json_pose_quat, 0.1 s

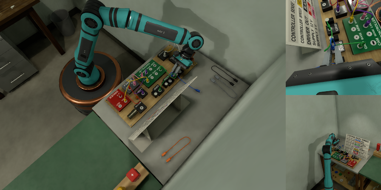R 637 443 83, 10 -63 -77, -99 -15 0, 11. Camera 1059 23 1019, -39 18 -90, 55 84 -7
{"arm": {"position": [0.637, 0.443, 0.083], "rotation": [0.220, 0.714, -0.612, 0.258], "gripper": 0.011}}

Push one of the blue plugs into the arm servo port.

{"arm": {"position": [0.638, 0.435, 0.078], "rotation": [0.219, 0.714, -0.612, 0.259], "gripper": 0.000}}
